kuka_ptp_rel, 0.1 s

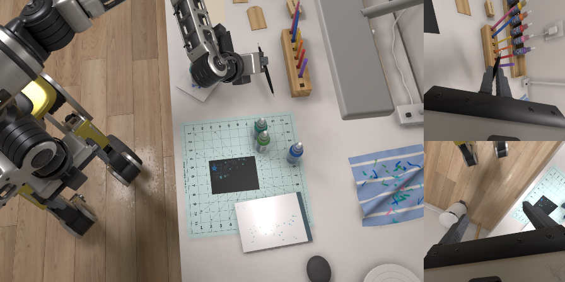R joints 116 11 -87 98 -64 94 -91, 341 25 283, 0 0 -100, 0 100 0, 110. L joints 109 76 -119 110 44 -100 -21, 417 524 166, 15 76 -63, 77 31 56, 8. Torso joints 329. Camera 680 70 990, -25 24 -94, 77 64 -4

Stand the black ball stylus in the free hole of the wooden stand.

L: PTP_REL {A1 -0.65, A2 -3.12, A3 -1.27, A4 -4.85, A5 -1.23, A6 0.41, A7 -7.21}
L: GRIP(6.4)
